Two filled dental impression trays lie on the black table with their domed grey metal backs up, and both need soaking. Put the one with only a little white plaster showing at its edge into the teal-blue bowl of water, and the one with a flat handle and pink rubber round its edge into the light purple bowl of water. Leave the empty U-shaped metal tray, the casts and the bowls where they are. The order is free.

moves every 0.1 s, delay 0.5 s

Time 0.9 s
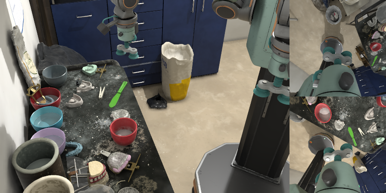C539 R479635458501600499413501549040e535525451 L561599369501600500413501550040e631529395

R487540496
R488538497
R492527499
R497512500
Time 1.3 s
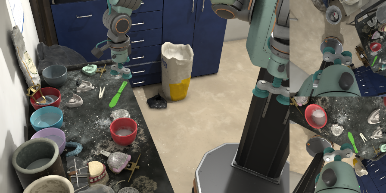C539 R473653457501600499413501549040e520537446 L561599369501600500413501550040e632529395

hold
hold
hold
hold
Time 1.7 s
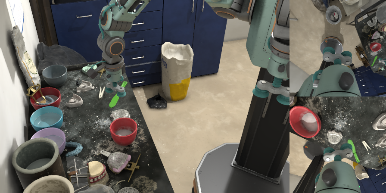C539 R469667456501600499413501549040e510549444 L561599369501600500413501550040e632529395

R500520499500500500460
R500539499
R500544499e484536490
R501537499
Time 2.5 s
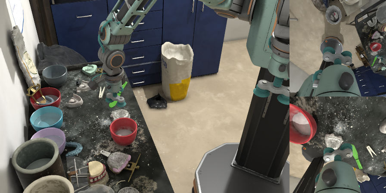C539 R469681455501600499413501549000e505559442 L561599369501600500413501550040e632529395

hold
hold
R501494500
R501483500
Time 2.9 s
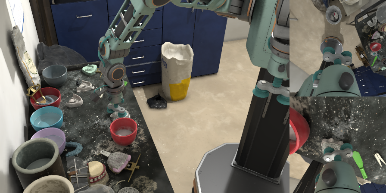C539 R469687455501600499413501549000e502566441 L561599369500600500413500550040e631529396

R501466499502500503500
R498455499502500504500
R486455497503500504500
R470464495503500504500
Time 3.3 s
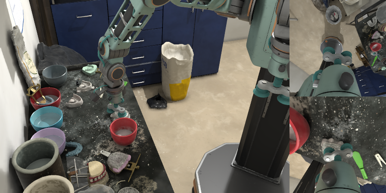C539 R469686455502600498413502549000e502565441 L561599369501600500413501550040e631529395

R457480492503500504500
R450493490503500505500
R448500489503500505500
R448501488502500505500
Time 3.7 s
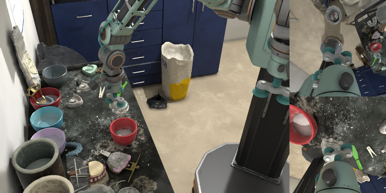C539 R467670455499600500413499549000e509553443 L561599369501600500413500550040e631529396

R449502488502500506500
R448502489502500506500
R447502490502500506500
R448502490502500505500
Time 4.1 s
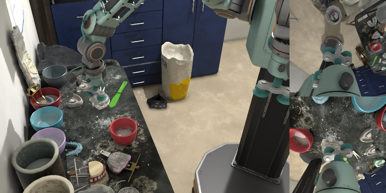C539 R445665450495600503413494549000e504555446 L561599369501600500413501550040e632529396

R452502491502500505500
R460501492502500505500
R476500495
R492500498501500504500
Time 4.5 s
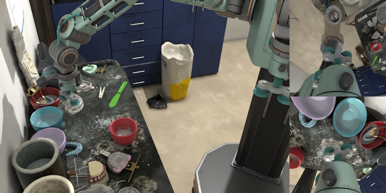C539 R423665446490599506414489549000e494567451 L561599369501600500413501550040e632529395

hold
hold
R500500499
R499501499501500502500
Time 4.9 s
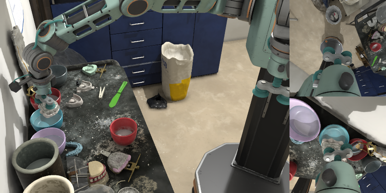C539 R409666443487599507414485549000e486581458 L561599369501600500413501550040e632529395

R498506499
R498515499
R498521499
R498523499501500503500
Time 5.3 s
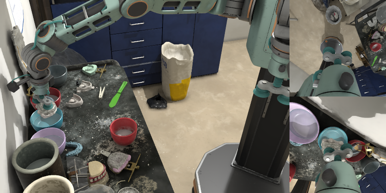C539 R409666443486599507414484549000e487580457 L561599369501600500413500550040e631529396

R498523500
R498523501501500502500
R498520500
R499515500
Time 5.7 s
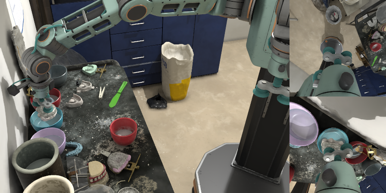C539 R409671443486599507414484549000e486585457 L561599369501600500413501550040e632529396

R500509500500500500530
R500504500
hold
hold
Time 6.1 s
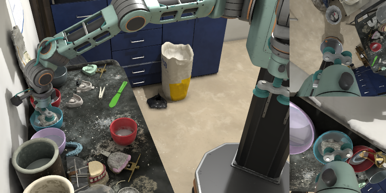C539 R408681443485599508414483549000e485593458 L561599369501600500413501550040e632529396

hold
hold
hold
hold
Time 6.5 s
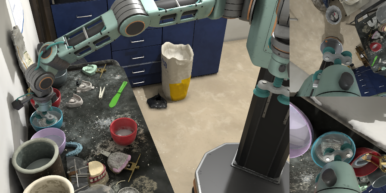C539 R408683443486599507414484549040e484596459 L561599369501600500413501550040e632529396

hold
hold
R501493499
R503485499
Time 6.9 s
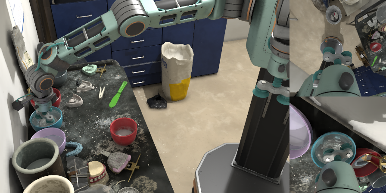C539 R408683443485599508414483549040e484596458 L561599369501600500413501550040e631529396

R506474498
R510466496500500499500
R521467489499500498500
R532474480499500497500
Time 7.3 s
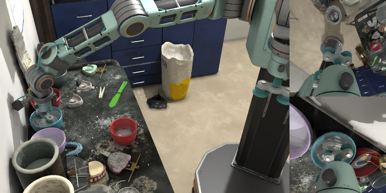C539 R408681443485599508414483549040e485595458 L561599369501600500413501550040e631529396

R538484473499500497500
R539492470499500497500
R541497470499500497500
R543499470499500496500
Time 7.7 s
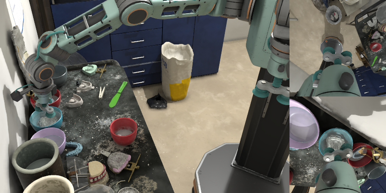C539 R414669439487599506414485549040e488581454 L561599369501600500413501550040e631529396

R543499471498500496500
R543499473499500497500
R542500473499500497500
R541501472499500497500e522491483
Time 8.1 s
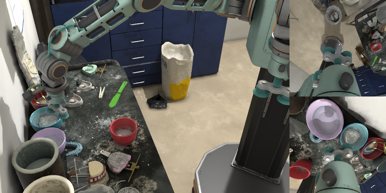C539 R431666427490599504414489549040e498569444 L561599369501600500413501550040e631529396

R542501472498500497500e522492484
R542501474498500496500
R538501476498499496500
R530501478499499497500
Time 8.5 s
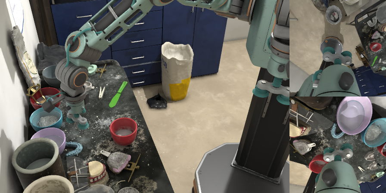C539 R447666417494600503413493549040e507562437 L561599369501600500413501550040e631529396

R517501487499500498500
hold
hold
hold
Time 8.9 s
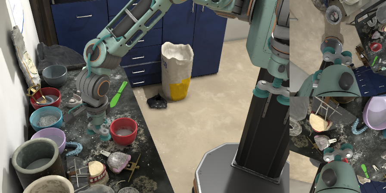C539 R466666404499600500413499549040e516559431 L561599369501600500413501550040e631529396

hold
hold
hold
hold
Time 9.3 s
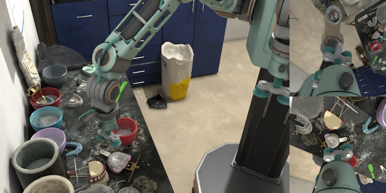C539 R468666402500600499413501549040e518558430 L561599369501600500413501550040e631529396

R500500500
hold
hold
hold
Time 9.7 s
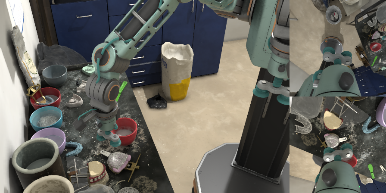C539 R468666402500600499413501549040e518558430 L561599369501600500413501550040e631529396

hold
hold
hold
hold
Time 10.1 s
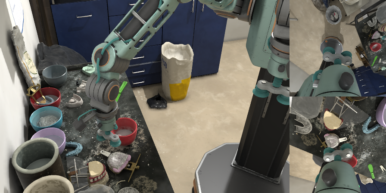C539 R468666402500600499413501549040e518558430 L561599369501600500413501550040e631529396

hold
hold
hold
R500517501500500500460
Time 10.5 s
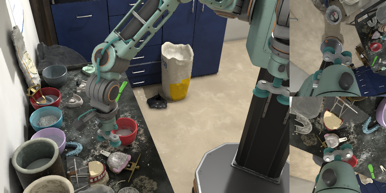C539 R468666402500600499413501549040e518558430 L561599369501600500413501550040e631529396

R500533502500499500500
R499538501
R499534500500499500500
R500526499
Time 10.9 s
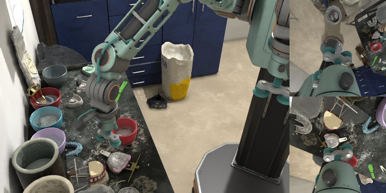C539 R468667402500600499413501549040e518558430 L561599369501600500413501550040e631529396

R501518500
R500508500
hold
R500504500
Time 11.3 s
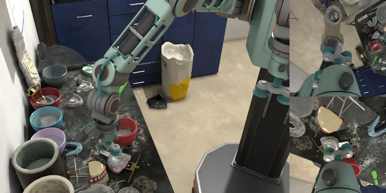C539 R468681402501600499412501548000e514569427 L561599369501600500413501550040e632529396

hold
R500502500
R500494501
R499482501
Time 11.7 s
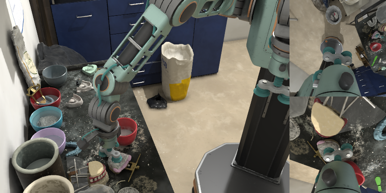C539 R468684402501600499412501548000e513572427 L562599369500600500413500550040e631529396

R499466500502500504500
R497455500503500506500
R485457503504500507500
R470467507505500507500
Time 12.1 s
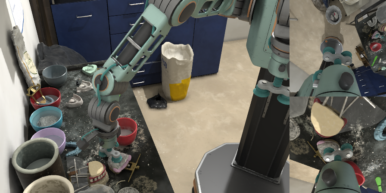C539 R468684402501600499412502548000e513571427 L561599369501600500413501550040e631529396

R459483510504500507500
R454495512504500508500
R454501512504500508500
R455501511504500508500
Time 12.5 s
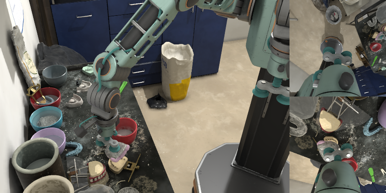C539 R465668403495600502412495548000e518560429 L561599369501600500413500550040e631529396

R455501511504500509500
R454501511504500509500
R454502512504500508500
R454503513504500508500
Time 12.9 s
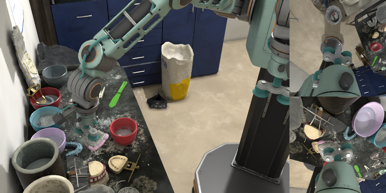C539 R445664408485599508414483548000e513564431 L561599369501600500413501550040e631529396

R458503512504500509500
R465502509503500508500
R479501504502499506500
hold
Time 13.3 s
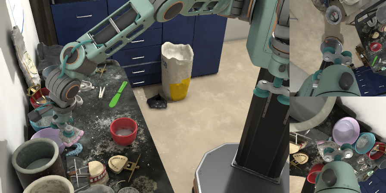C539 R428664412477596513416473547000e504575434 L561599369501600500413500550040e632529396

hold
hold
R500500500501500501500
R500501500
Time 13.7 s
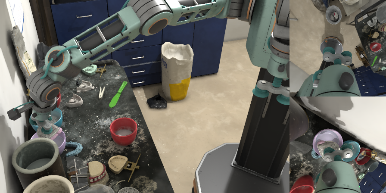C539 R413665416468593517419464546000e498585438 L561599369501600500413501550040e632529396

R500509500
R500518500
R499522501
R499521502
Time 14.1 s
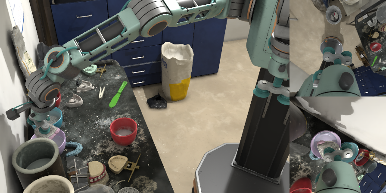C539 R413665416468593517419463546000e498585438 L561599369501600500413501550040e631529396

R499521501
R500521499
R499518499
R499513500500500501530
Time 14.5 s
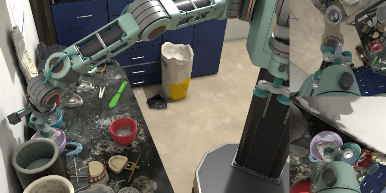C539 R413671416468593518419463546000e497590438 L561599369501600500413501550040e631529396

hold
R500502501
hold
hold
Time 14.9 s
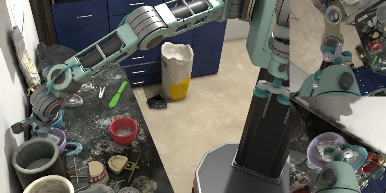C539 R413679416468593518419463546000e496597439 L561599369501600500413501550040e632529396

hold
R500493499
R501485499
R503474499499500498500
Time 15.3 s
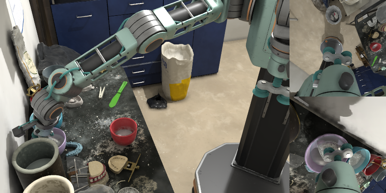C539 R413681417468593517419463546040e496599439 L561599369501600500413501550040e631529396

R505464499497500495500
R513456502495500491500
R523455507494500488500
R534463512493500487500
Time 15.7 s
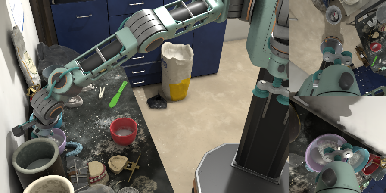C539 R413677416468593517419463546040e496596439 L561599369501600500413501550040e631529396

R541474516493500486500
R540482516493500485500
R532487514493500486500
R518493509496500491500
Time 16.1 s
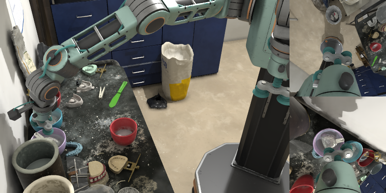C539 R418662417478597511416475548040e497578441 L561599369501600500413501550040e631529396

hold
R501500500
R501500499
hold
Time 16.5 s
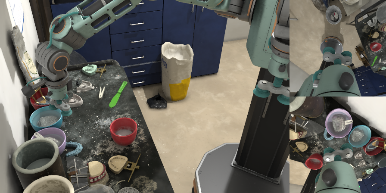C539 R435653424498600499413499549040e500560447 L561599369501600500413501550040e631529396

hold
hold
hold
hold
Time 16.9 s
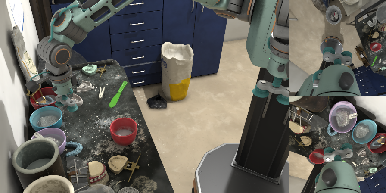C539 R435652424500600500413500549040e500559449 L561599369501600500413501550040e631529396

hold
hold
hold
hold
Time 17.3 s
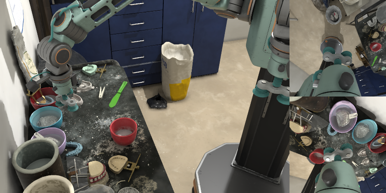C539 R435652425500600500413500549040e500559449 L561599369501600500413501550040e631529396

hold
hold
hold
hold
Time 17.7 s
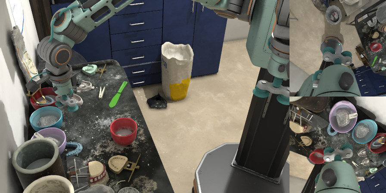C539 R435652425500600500413500549040e500559449 L561599369501600500413501550040e631529396

hold
hold
hold
hold
